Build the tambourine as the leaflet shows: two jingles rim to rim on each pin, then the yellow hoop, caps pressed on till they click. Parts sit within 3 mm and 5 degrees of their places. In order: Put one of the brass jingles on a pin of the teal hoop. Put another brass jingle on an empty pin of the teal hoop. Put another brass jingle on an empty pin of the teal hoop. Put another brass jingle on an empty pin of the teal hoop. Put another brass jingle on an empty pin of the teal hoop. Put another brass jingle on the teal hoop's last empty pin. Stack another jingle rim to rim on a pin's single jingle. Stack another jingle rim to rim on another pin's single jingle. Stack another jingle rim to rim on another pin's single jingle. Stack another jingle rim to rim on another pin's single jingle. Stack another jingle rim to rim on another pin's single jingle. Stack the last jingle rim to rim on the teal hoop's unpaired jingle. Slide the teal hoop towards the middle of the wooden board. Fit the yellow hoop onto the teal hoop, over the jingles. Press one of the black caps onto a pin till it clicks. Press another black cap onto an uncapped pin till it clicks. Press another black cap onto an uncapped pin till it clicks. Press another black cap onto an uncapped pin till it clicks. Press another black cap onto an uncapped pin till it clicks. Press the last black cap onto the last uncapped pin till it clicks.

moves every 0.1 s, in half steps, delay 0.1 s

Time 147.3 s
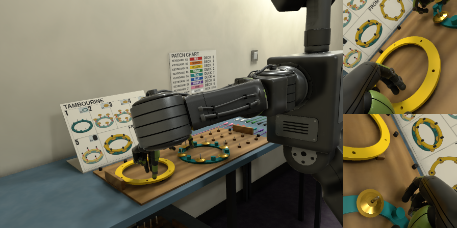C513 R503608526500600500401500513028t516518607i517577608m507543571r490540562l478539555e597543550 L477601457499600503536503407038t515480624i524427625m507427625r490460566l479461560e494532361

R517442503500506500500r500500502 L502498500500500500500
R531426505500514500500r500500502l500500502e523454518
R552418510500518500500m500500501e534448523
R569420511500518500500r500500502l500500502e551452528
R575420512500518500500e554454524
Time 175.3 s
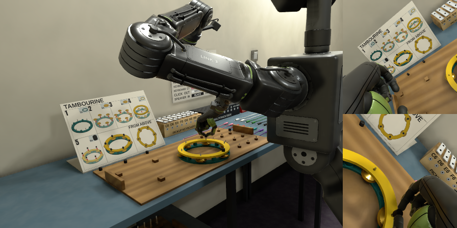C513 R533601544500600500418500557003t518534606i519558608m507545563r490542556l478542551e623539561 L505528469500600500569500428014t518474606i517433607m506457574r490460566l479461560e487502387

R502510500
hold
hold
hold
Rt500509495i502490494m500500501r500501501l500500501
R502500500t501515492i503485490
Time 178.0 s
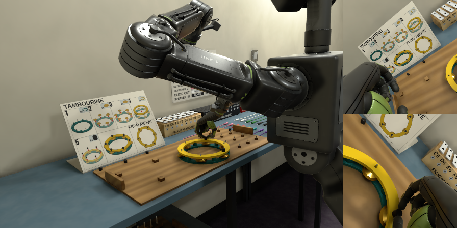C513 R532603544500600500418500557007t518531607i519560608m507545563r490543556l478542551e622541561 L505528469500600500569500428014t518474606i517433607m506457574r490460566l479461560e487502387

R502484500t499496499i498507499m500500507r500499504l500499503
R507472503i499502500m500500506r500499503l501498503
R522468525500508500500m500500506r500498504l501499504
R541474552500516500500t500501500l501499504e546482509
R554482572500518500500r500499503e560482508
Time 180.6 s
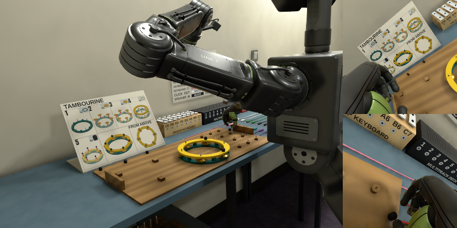C513 R571607597500600500456500590014t517526606i517568608m506544574r490540566l478539559e655539560 L505528469500600500569500428014t518474606i517433607m506457574r490460566l479461560e487502387

R501520496i500495500
R502516498i500495500
R502508498t500501500i500495500
Rt500497500i501495500
Rt500496500i501494499
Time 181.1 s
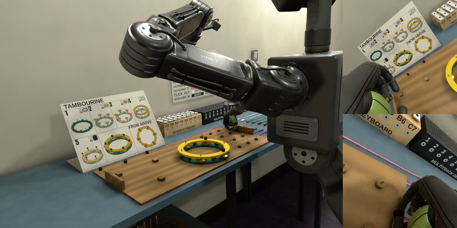C513 R571611596500600500456500590005t518532606i518560608m506543574r490540566l478539559e655541560 L505528469500600500569500428014t518474606i517433607m506457574r490460566l479461560e487502387

Ri501494499
Ri501495500
Ri501495500
R500492500t500502500i500499500
R500482498t500505499i500498498m500500498r500500499l501500499
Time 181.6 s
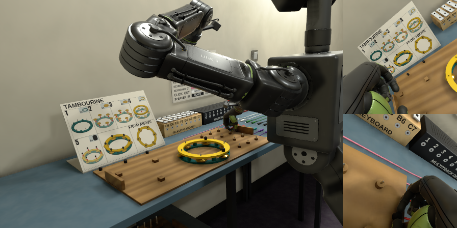C513 R571611596500600500456500590006t518527606i520553608m506544574r490540566l478539559e655541560 L505528469500600500569500428014t518474606i517433607m506457574r490460566l479461560e487502387

R498454490500498500500t500507498i500497497m501500497r500500497l501500497e504478501
R494432477500496500500i501495496e510472500 L502498498
R486434452500496500500t500506498i501492496m500500497r500500497e504474501
R480452426500494500500t500504498m500500497r500500497l501501497
R473476411500494500500m500500497
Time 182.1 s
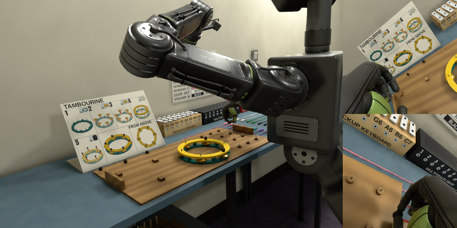C513 R569599589500600500454500589003t518532607i518556609m506544571r490540562l479539556e656536560 L505528470500600500569500428014t518474606i517433607m506457574r490460566l479461560e487502387

R470490406500494500500m500500497r500500497
R472498403500494498500m500500497r500501497l500500498
R472498403500494498500
R472498401498494500500m500500497r500501497l500500498e450502506
R474498403498494500500
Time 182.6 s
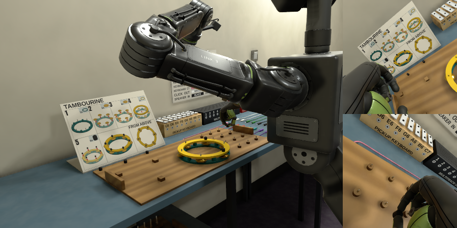C513 R562597564500600500449500586002t518533607i518556609m507544566r490541558l479540553e649536561 L505528470500600500569500428014t518474606i517433607m506457574r490460566l479461560e487502387

R474498403500492500500
R472500401500492500500m500501498r499501499l500501499
R472498403500494500500e420508497
R472500405500494500500
R477508419500494500500
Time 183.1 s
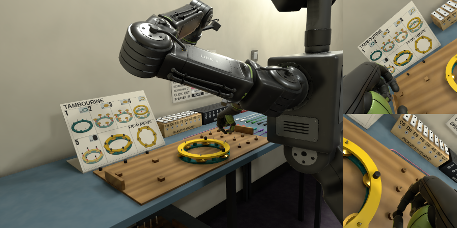C513 R554597538500600500444500583003t518533607i518556609m507545563r490542556l478541551e632539562 L505529469500600500569500428014t518474606i517433607m506457574r490460566l479461560e487502387

R483514436
R492510465498498500500
hold
hold
hold
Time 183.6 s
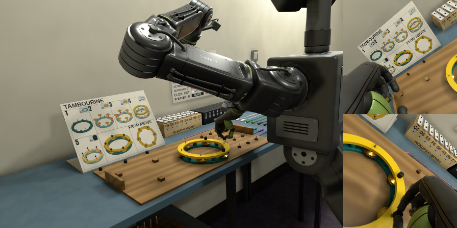C513 R551599527500600500442500581003t518533607i518556609m507545563r490542556l478541551e620542560 L505528469500600500569500428014t518474606i517433607m506457574r490460566l479461560e487502387

R500504502
R501510504
R500510502
R502508502
R502510500
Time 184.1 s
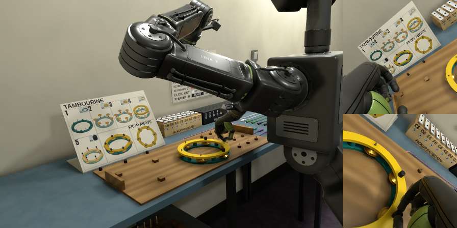C513 R550601527500600500442500581003t518533607i518556609m507545563r490542556l478541551e620543560 L505528469500600500569500428014t518474606i517433607m506457574r490460566l479461560e487502387

R502510500
Rt499503498i502490494r500501499l500501500
hold
R502500500
hold
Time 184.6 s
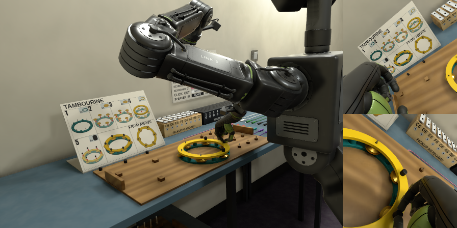C513 R550603527500600500442500581003t518533607i518556609m507545563r490543556l478542551e620544560 L505528469500600500569500428014t518474606i517433607m506457574r490460566l479461560e487502387

hold
hold
Rt500507496i503486491m500500501r500500501
Rt501513492i505481486
R502504500t501514492
R502510500m500500499r500501500
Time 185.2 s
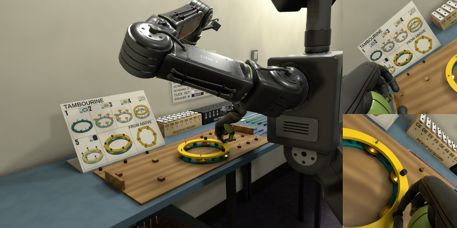C513 R550603528500600500442500581003t518533607i518556609m507545564r490543557l478542551e620544560 L505528469500600500569500428014t518474606i517433607m506457574r490460566l479461560e487502387

R502512500i504481486
R502514500
R504514499
hold
R502506500
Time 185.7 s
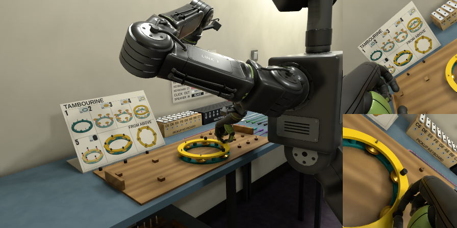C513 R550604528499600500442499581003t518533606i519556608m507545563r490543557l478542551e621545559 L505528469500600500569500428014t518474606i517433607m506457574r490460566l479461560e487502388

R502500500e496492501
R502494500
R502488500
hold
hold
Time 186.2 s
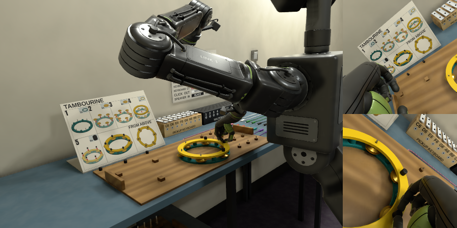C513 R550603528500600500442500581003t518533607i519556609m507545563r490543557l478542551e620544560 L505529469500600500569500428014t518474606i517433607m506457574r490460566l479461560e487502388

R502494498
hold
hold
R502496500
R502498500t500509495i503486491 L496506503500498500500
R502504500t500502499i501496498 L476530516
